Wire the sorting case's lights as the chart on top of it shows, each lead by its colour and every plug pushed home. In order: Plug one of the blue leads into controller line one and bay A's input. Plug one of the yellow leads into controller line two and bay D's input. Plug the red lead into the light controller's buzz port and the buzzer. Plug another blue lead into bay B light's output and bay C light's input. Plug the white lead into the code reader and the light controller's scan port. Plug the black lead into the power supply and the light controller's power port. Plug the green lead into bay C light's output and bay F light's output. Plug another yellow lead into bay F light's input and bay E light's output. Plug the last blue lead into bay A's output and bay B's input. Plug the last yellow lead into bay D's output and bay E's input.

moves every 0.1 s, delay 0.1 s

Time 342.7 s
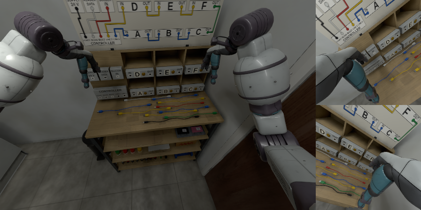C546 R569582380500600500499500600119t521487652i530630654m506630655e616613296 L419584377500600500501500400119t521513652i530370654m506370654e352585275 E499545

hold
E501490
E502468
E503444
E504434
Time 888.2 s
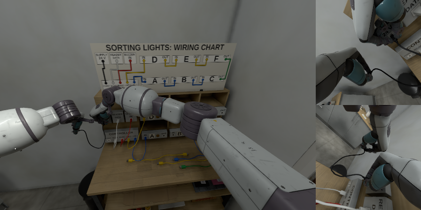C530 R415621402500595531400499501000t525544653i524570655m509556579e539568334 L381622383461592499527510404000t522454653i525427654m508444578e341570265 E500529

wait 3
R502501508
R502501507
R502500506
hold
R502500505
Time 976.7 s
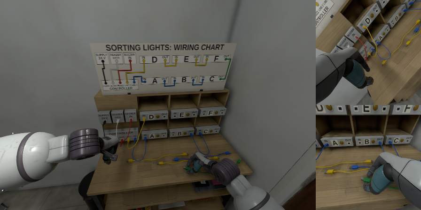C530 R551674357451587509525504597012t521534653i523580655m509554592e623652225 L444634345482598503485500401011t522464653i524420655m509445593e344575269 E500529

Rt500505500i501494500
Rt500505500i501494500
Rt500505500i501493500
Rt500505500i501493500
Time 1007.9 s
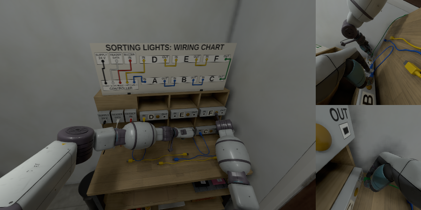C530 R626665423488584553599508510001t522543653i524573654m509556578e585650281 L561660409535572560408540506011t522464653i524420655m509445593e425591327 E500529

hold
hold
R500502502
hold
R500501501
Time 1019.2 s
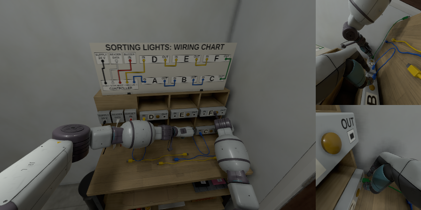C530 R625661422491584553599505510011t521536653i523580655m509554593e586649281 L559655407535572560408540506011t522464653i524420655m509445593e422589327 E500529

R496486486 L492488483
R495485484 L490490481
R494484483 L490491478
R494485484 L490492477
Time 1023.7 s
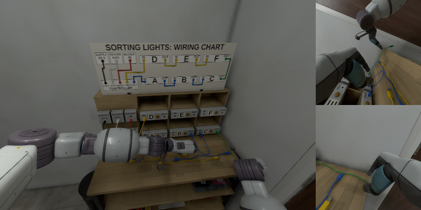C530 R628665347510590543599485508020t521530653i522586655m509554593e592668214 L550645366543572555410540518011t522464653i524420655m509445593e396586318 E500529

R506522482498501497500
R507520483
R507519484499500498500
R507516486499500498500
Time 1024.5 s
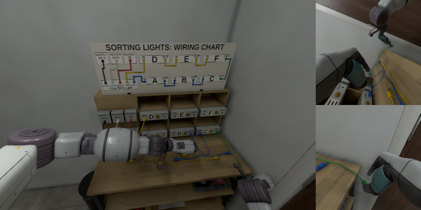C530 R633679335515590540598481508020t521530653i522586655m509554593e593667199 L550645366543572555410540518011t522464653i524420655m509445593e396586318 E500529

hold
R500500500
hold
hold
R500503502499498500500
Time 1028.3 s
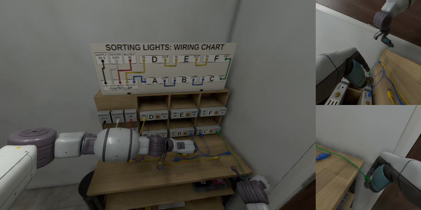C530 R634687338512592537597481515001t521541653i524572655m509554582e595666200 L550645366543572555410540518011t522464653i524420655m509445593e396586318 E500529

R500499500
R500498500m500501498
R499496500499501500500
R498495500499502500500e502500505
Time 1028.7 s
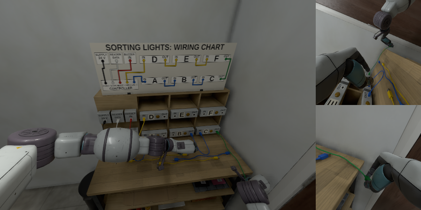C530 R633686338512592537597482515002t521542653i524573655m509555579e595666201 L550645366543572555410540518011t522464653i524420655m509445593e396586318 E500529

R497492501498502499500
R497489502498503499500
R496487502498504499500
R494488501497504499500
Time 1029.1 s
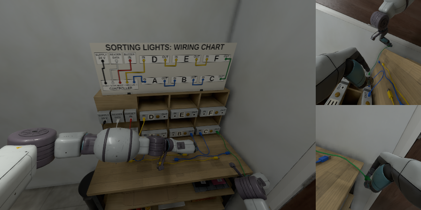C530 R632682339515593534598481511002t521542653i524573655m509555579e594667205 L550645366543572555410540518011t522464653i524420655m509445593e396586318 E500529

R491490501497504499500
R487493501498504499500
R485496501498504499500
R485497501498504500500
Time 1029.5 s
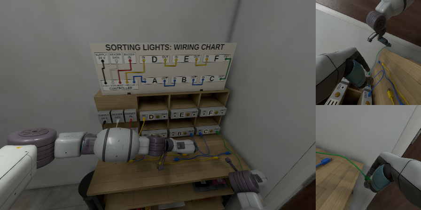C530 R627678339518594530598480506002t521542653i524573655m509555579e590669210 L550645366543572555410540518011t522464653i524420655m509445593e396586318 E500529

R485496501498504500500e491503512
R484497501498504500500
R485497501498504499500
R485497501498504499500
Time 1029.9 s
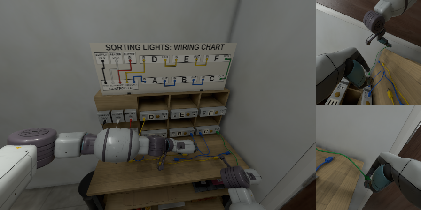C530 R621677339520594527598479501002t521542653i524573655m509555579e586670215 L550645366543572555410540518011t522464653i524420655m509445593e396586318 E500529

R485498501498505499500
R485501500498506500500
R485502501499506499500e488502511
R485503500499506499500
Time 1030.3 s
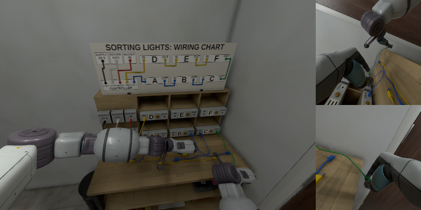C530 R615677339523595523597478493002t521542653i524573655m509555579e580671219 L550645366543572555410540518011t522464653i524420655m509445593e396586318 E500529

R485503500499506499500
R485502500499506499500
R486504500499505499500
R489507499499504499500
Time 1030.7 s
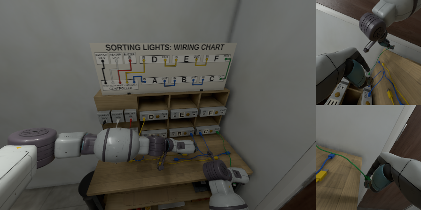C530 R609678339526594520596477485002t521542653i524573655m509555579e574672223 L550645366543572555410540518011t522464653i524420655m509445593e396586318 E500529

R492508498499503499500t504513496
R495508498
R497506499500501500500
R498505499500501500500e501500499
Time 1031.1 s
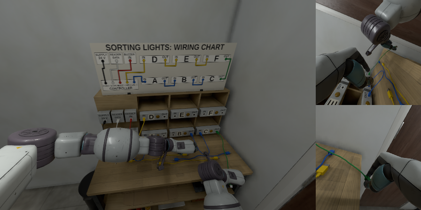C530 R607681338528594519595475483002t522542653i524573655m509555579e572672223 L550645366543572555410540518011t522464653i524420655m509445593e396586318 E500529

R498502499
hold
R500500500
hold
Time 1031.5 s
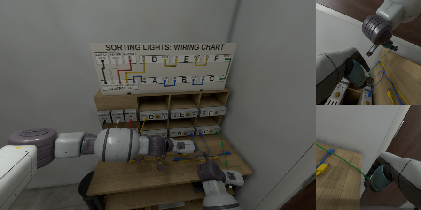C530 R606682338528594519595475482002t522542653i524573655m509555579e572673223 L550645366543572555410540518011t522464653i524420655m509445593e396586318 E500529

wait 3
Rt502510497i501491497
Rt500503499i500497499
Rt500499500i500501500
hold
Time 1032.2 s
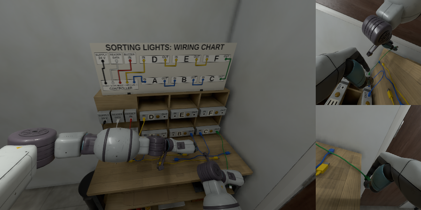C530 R606682338528594519595476482003t522541653i524573655m509555579e572672223 L550645366543572555410540518011t522464653i524420655m509445593e396586318 E500529

Rt500499500i500501500
hold
Rt501497500i500503500
Rt500493500i499508500m500500502
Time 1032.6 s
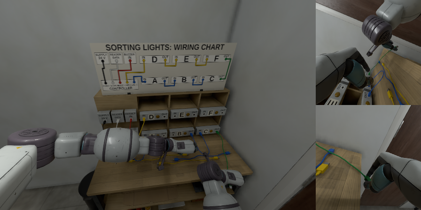C530 R606682338528594519595476482006t522539653i524575655m509555579e572673223 L550645366543572555410540518011t522464653i524420655m509445593e396586318 E500529

Rt500491500i499510500m500500505
Rt499494500i499507500m500500507
Rm500500507
Rm499500507
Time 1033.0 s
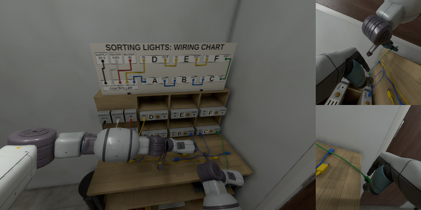C530 R606682338528594519595476482018t522531653i523585655m509555586e572673223 L550645366543572555410540518011t522464653i524420655m509445593e396586318 E500529

Rm499499506
hold
Rm500500502
hold
Rm500500501
Rm500500501
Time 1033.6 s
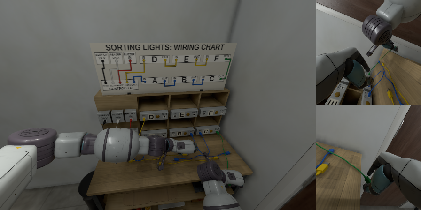C530 R606682338528594519595476482018t521531653i523585655m508554592e572673223 L550645366543572555410540518011t522464653i524420655m509445593e396586318 E500529

R500500500501500501500
R500500500502500501500
R500500500503499503500
R500500499505499504500
R501499499506499505500
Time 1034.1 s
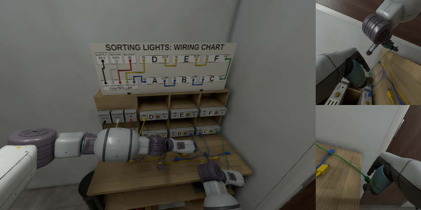C530 R606682338525594522596479482018t521531653i523585655m508554593e571673221 L550645366543572555410540518011t522464653i524420655m509445593e396586318 E500529

R501499499507499505500
R501500499507498506500
R501501498506499506500
R501500499507499506500e505499488
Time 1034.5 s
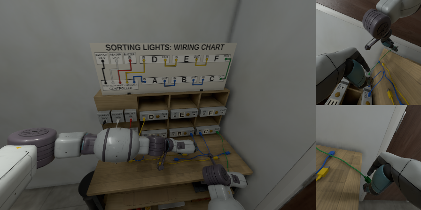C530 R606682338516593532598489482018t521531653i523585655m508554593e569673216 L550645366543572555410540518011t522464653i524420655m509445593e396586318 E500529

R501500499507499505500e512498487
R501500498507498505500e514498486
R500500498507498506500e513498486
R501500498507499506500e513497487
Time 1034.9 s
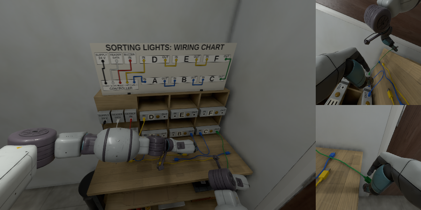C530 R606682338509591541599498483018t521531653i523585655m508554593e574672210 L550645366543572555410540518011t522464653i524420655m509445593e396586318 E500529

R501500499507499506500e513497487
R500500499506498505500e514497487
R500501498505499505500e513497488
R501499499504499504500
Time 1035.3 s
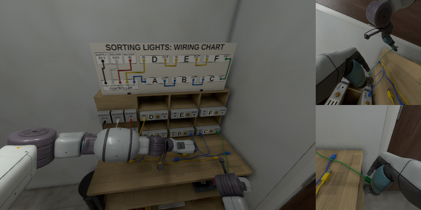C530 R606682338501587549599506485018t521531653i523585655m508554593e579671206 L550645366543572555410540518011t522464653i524420655m509445593e396586318 E500529

R501500500503499502500
hold
hold
hold
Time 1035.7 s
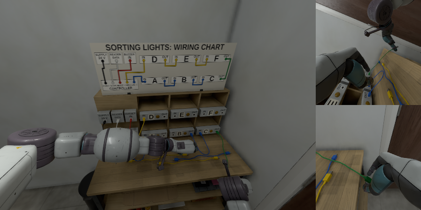C530 R605682338498585552599511487018t521531653i523585655m508554593e580671204 L550645366543572555410540518011t522464653i524420655m509445593e396586318 E500529

R499499500500502501500e504499503
R499498500500503502500e506499505
hold
R500500500499501501500
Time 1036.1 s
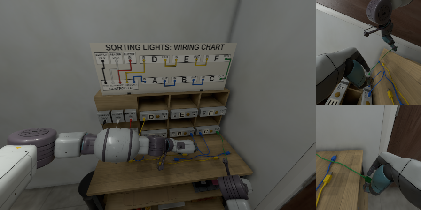C530 R605681338498585553598512484018t521531653i523585655m508554593e582670205 L550645366543572555410540518011t522464653i524420655m509445593e396586318 E500529

hold
hold
Rt500501500i500498500
Rt500504500i500495500
Ri500495500
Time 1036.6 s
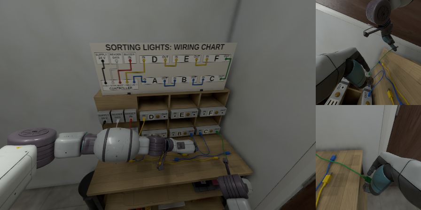C530 R605681338498585552598513483018t521531653i523585655m508554593e582670205 L550645366543572555410540518011t522464653i524420655m509445593e396586318 E500529

Rt500504500i500495500
Rt500503500i501495500
Rt500503500i501495500
Rt500503500i501495500
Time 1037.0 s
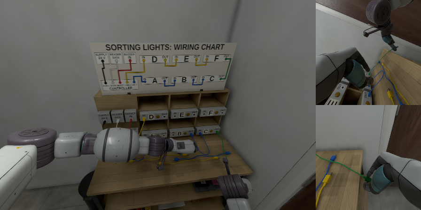C530 R605681338498585552598513483010t522536653i524578655m508554593e582670205 L550645366543572555410540518011t522464653i524420655m509445593e396586318 E500529

Rt499503500i500495500
Rt499503500i500495500
Rt500503500i501495500
Rt500501500i500497499
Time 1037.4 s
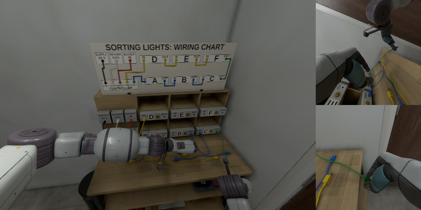C530 R605681338498585552598513483005t521538653i524573655m508554593e582670205 L550645366543572555410540518011t522464653i524420655m509445593e396586318 E500529

Rt501504499i501495498m500500497
Rm500499496
Rt501506499i501495499
Rm500500496
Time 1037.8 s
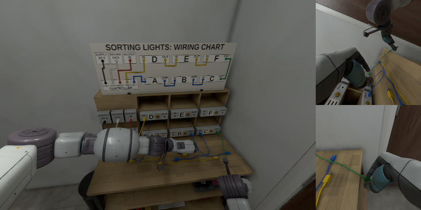C530 R605681338498585552598513483003t521539653i524571655m508554590e582670205 L550645366543572555410540518011t522464653i524420655m509445593e396586318 E500529

Rm500500496
Rm500500496
hold
R500499500m500501498
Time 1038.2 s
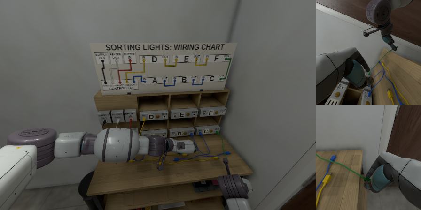C530 R605681338498585552598513483003t521539653i524572655m508554585e582670205 L550645366543572555410540518011t522464653i524420655m509445593e396586318 E500529

R500498501
R500496501501500499500
R501494502
R501492503500499498500
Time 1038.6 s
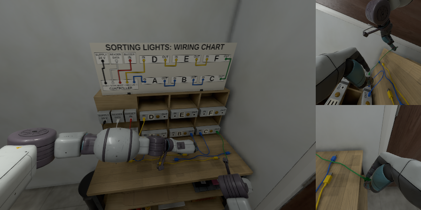C530 R605680338498585553598512483003t521539653i524572655m508555584e582670206 L550645366543572555410540518011t522464653i524420655m509445593e396586318 E500529

R501490504500499498500e508498505
R501488504501499498500
R502486504501499497500
R502486504501499497500
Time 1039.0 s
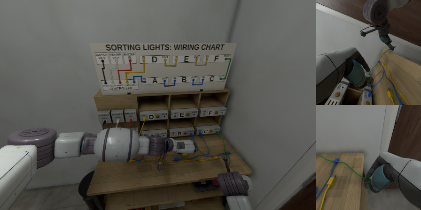C530 R606676340500585553598510485003t521539653i524572655m508555584e584670208 L550645366543572555410540518011t522464653i524420655m509445593e396586318 E500529

R501485505502499498500
R502486505502499499500
R503486505503499498500
R503486505503499498500e507499504
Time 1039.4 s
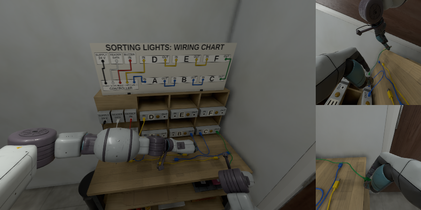C530 R607669342502583555599507486003t521539653i524572655m508555584e586670210 L550645366543572555410540518011t522464653i524420655m509445593e396586318 E500529

R502486505503499499500
R502486505503499499500
R502486505503499498500
R502486505503499498500
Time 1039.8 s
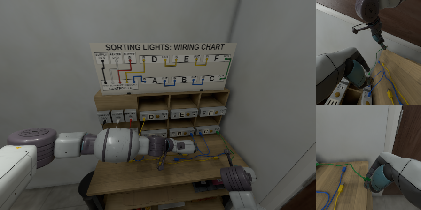C530 R608663344503581559599505488003t521539653i524572655m508555584e588669212 L550645366543572555410540518011t522464653i524420655m509445593e396586318 E500529

R503486505503499499500
R503486506503499499500e507498504
R503486506504499499500
R503486506504499499500
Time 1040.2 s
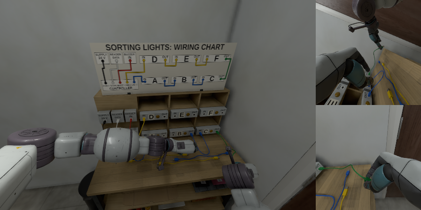C530 R609657347504578562599503490003t521539653i524572655m508555584e590669214 L550645366543572555410540518011t522464653i524420655m509445593e396586318 E500529

R503487506504499499500
R502487507504499498500
R502488507505499498500
R503488507505499499500e505499502
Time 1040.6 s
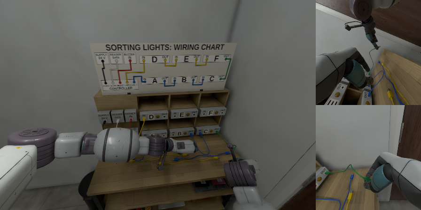C530 R610651350504574567600502491003t521539653i524572655m508555584e591668216 L550645366543572555410540518011t522464653i524420655m509445593e396586318 E500529

R504488506505500499500
R504488506505499499500t502505499m500500499
R503489506505499499500
R502490506505499499500
